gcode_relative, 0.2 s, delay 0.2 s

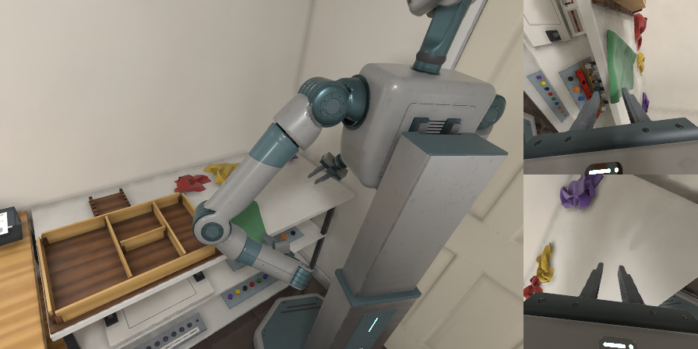R 494 -28 79, 47 33 -82, -43 -72 -54, 34. L 180 281 -3, 90 17 -40, 40 8 91, 52. Base. Camera -566 563 855, 79 -24 -56, -21 -97 12

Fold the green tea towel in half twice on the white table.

T2 G91 G1 X9.3 Y0.9 Z0.6 A0.0 B0.0 C0.0 S48.2
